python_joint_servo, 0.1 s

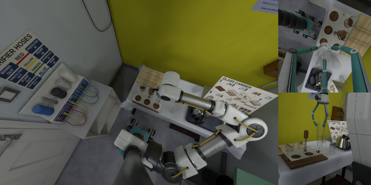R joints 124 30 -86 128 119 -90 102, 414 -7 263, 0 -1 -100, 100 -7 0, 55, tips 0 -33 199, 29 17 199, -31 18 199. Torso joints 255. Base. Camera 134 20 994, 32 18 -93, 48 -88 0
arm.servo_j([2.168, 0.523, -1.505, 2.226, 2.081, -1.568, 1.783])
arm.gripper.move(0.055)
arm.move_thumb(0.000, -0.033, 0.199)
arm.move_index(0.029, 0.017, 0.199)
arm.move_middle(-0.031, 0.018, 0.199)
torso.move(0.255)
base.move(0.000, 0.000, 0.000)

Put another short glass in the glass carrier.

arm.servo_j([2.144, 0.370, -1.525, 2.183, 2.031, -1.501, 1.852])
arm.gripper.move(0.041)
arm.move_thumb(0.000, -0.020, 0.196)
arm.move_index(0.012, 0.008, 0.195)
arm.move_middle(-0.013, 0.007, 0.194)
